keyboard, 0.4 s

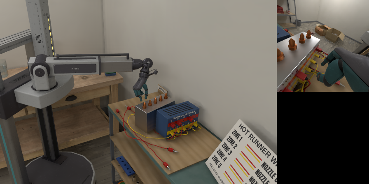R 43 899 1549, 26 94 -21, -75 6 -66, 9, tips 15 28 122, 15 68 123, 6 36 87, -8 31 78, -18 32 70. Base. Camera 1884, 1 48 88, 100 -1 0

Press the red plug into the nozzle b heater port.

> d42 r1 w5 i1 e1 l2
